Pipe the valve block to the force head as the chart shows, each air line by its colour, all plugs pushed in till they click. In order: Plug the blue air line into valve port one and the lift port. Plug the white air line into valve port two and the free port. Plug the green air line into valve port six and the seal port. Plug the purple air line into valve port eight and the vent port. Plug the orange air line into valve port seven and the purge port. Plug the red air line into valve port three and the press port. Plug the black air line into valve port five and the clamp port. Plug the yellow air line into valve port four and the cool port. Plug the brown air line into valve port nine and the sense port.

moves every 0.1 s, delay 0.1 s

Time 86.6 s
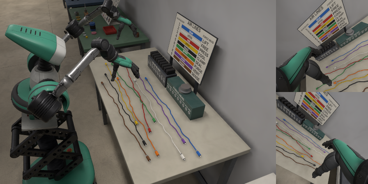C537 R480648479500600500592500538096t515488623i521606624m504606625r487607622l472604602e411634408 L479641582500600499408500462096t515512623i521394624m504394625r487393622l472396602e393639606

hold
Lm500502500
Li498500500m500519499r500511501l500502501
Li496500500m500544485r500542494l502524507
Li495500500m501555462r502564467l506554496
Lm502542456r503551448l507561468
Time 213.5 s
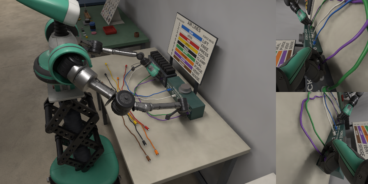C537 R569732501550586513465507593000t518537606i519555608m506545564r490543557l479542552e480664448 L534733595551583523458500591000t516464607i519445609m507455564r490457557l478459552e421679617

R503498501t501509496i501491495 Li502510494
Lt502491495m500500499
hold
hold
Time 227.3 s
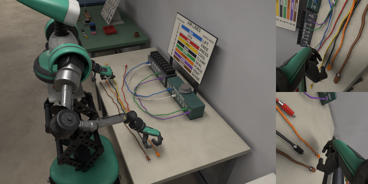C537 R520731438518586453593500536011t518528606i518565607m507543574r490540566l479539560e426654404 L440733599494587550401500488010t517472606i518437607m506456573r490460566l479461559e344684611

Lt500500501i500498501m500500501r500500501l500500501
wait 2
R502501492
R504502484500500501500e494501500
R505502481e491505501
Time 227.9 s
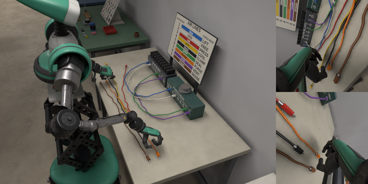C537 R520731436518586453593500536011t518528606i518565607m507543574r490540566l479539560e425654404 L440733599494587550401500488011t517471607i518436608m506456574r490460566l479461560e344684611

R504502484
R503501491501499500500
hold
R500499500500500500500
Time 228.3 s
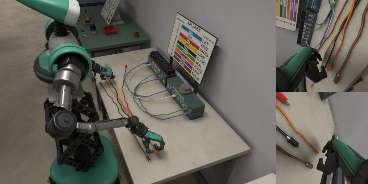C537 R522732431518587454593500536011t518528606i518565607m507543574r490540566l479539560e424655404 L440733599494587550401500488011t517471607i518436608m506456574r490460566l479461560e344684611

hold
R500500500
hold
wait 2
R501500503498499499500t500502500i500499500 L499502500502497500500t500499499i500502499l500500499
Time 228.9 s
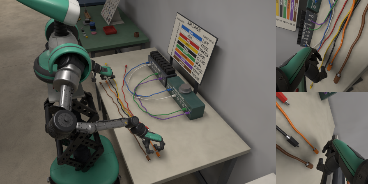C537 R522732431518587454593500536011t518528606i518565607m507543574r490540566l479539560e424655404 L440733599494587550401500488011t517471607i518436608m506456574r490460566l479461560e344684611

R501501506495499498500t500504499i501496499m500500498r500500499l500501498 L499503498504494501500t500496498i500504498m500500499r500500498l500500498e505509490
R502502509492498497500t500501500i500499500m499500500r500500501l500500499 L499505496506491501500t500499499i500501499m500501500r500500499l501500500
R503503511491498496500t500504499i500497499m500500499r500500499l500500499 L500507496508489501500t500496499i500503499m500500499r500500499l501500499
R503504511491498496500t500499501i500501501m500500501r500500501l500500501 L499508495509488502500t500500501i500499501m500500501r500500501l500500501
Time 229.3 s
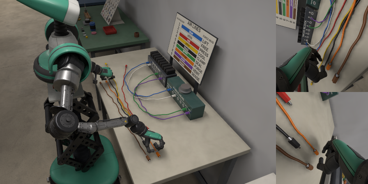C537 R522732433521582447593500538008t518531606i518563607m506543573r490540566l479539559e426657405 L440735598488583554402500478007t518469605i518438607m507457574r490460565l479461559e347690604

R503505510492498496500t500499500 L499508495509488503500
R502507507494498497500i500501501 L499509496507490503500
R501510504496499498500 L499509497506492502500
R500512502 L496509497
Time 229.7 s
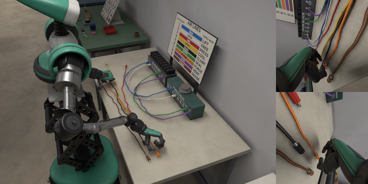C537 R524735437527575439592500540008t518530606i518564608m506543574r490540566l479539560e428662408 L439738597476576561407500463007t517469606i518437608m507456574r490460566l478461560e352696595

R500513501 L494508496
R499512500 L494508498
R499511500e501505502 L497508499
L498506500
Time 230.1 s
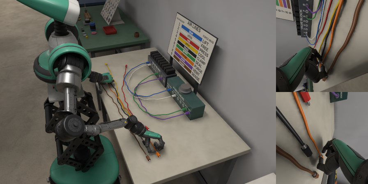C537 R524740437527574439592500540008t518530606i518564608m506543574r490540566l479539560e428665409 L437741596474574562408500461007t517469606i518437608m507456574r490460566l478461560e351696594

L499505500
Lt502501501
Ri500501500
Rt500500501 Lt503501501
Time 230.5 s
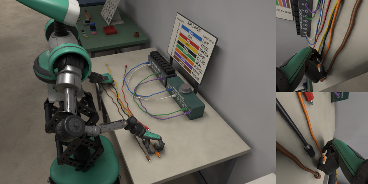C537 R524741437527574439592499540008t518530606i518563607m506543574r490540566l479539560e429665409 L437742595474574561408500460007t516468606i518437608m507456574r490460566l478461560e351696594

hold
R500501500i499501501 Lt504501501
Rt500499501
Rt500502501i500498501 Lt502498500i500503500
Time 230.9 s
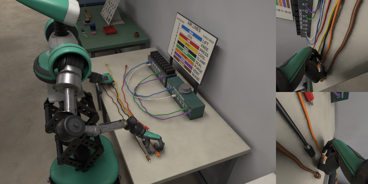C537 R524741437527574439592499540008t517530606i518564607m506543574r490540566l479539560e429665409 L437742595474575561408500460007t516469606i518437608m507456574r490460566l478461560e351696594

R501501499t500505500i500496500 L501502500500503500500t502495500i501505500
Ri501495500 L503500499500506500500t501495500
R501501499i501495500 Li501506500
Ri501495501 Li501505500
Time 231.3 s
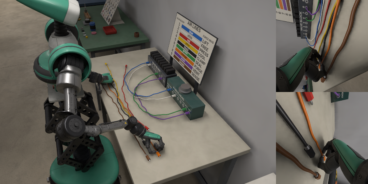C537 R524741437527574439592499540002t517535606i518560608m506543574r490540566l479539560e429665409 L438741595477575562406500465001t517465607i518441608m507456574r490460566l478461560e351695595

Ri500495500 Li501505500
R499501499t500501500i500495500 Lt501499500i501506499
Rt501498500i500499500 L499501499500501501500t501498500i500502499
Rt501502498i501497498m500500499r500500499l500500499 Lt501499498i501504497m500500499r500500499l501500499
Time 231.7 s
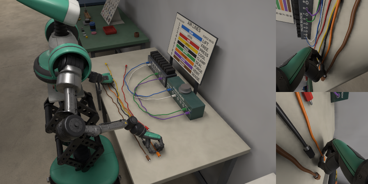C537 R524741437527574439592499540000t517535607i518556608m506543574r490540566l479539560e429665409 L438741595477575563406501465000t517464607i519444609m507456574r490460566l478461560e351695595

Rt501505496i501495496m500500497r500500497l500500497 Lt501495497i501507496m500500497r500500497l501500497
Rt501508496i501493496l501500497 Lt501492495i502510494
Ri501494497m500500497r500500497 Li502510495m500500497r500500497l501500497
R500499500i501493497m500500497r500500497l501501498 L500500500m500500497r500500497l501500497
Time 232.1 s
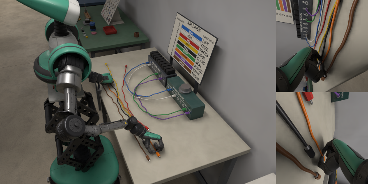C537 R524741437527574439592499540000t518535606i519556607m507543571r490540563l479539557e429665409 L438741595477574563406500466000t517464606i519444608m507456571r490460563l479461557e351695595

R499490502m500500497l501500498 L503491499m500500497
R500481506500499500500t500507497m500500497r500500497l500500498 L506482499500501500500m500500497r500500497l500500498
R504477516501495500500t500504498i501496498m500500497r500500497l500500498 L512477507499505500500t501493496i500508495m500500497r500500497l500500498
R509479527501491500500t500503499m500500497l500500498 L517480516499511500500t501495498i500506497m500500497l500500498
